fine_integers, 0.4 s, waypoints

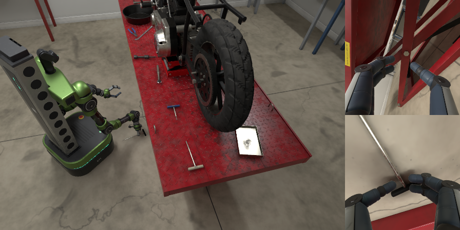R 473 -277 36, 18 2 -98, 71 69 14, 23, tips 0 -20 129, 12 19 131, -12 20 131. L 517 -21 422, 87 -50 0, -17 -29 -94, 33, tips 0 26 146, 12 -24 147, -12 -25 146. Base. Camera -441 -1353 1906, 53 39 -76, 61 -79 2
47309,-27747,3597,11775,27378,1342,2288,0,-2023,12921,1151,1943,13050,-1151,2007,13052,51748,-2097,42160,-12457,14825,-18118,3293,0,2551,14577,1152,-2423,14671,-1152,-2482,14626,0,0,0

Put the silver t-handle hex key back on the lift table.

47339,-28263,2417,7501,30341,124,2358,0,-2080,13001,1152,1978,13070,-1151,2041,13071,51756,-2097,42149,-12456,14816,-18131,3269,0,2559,14572,1152,-2459,14662,-1152,-2493,14620,17,12,1
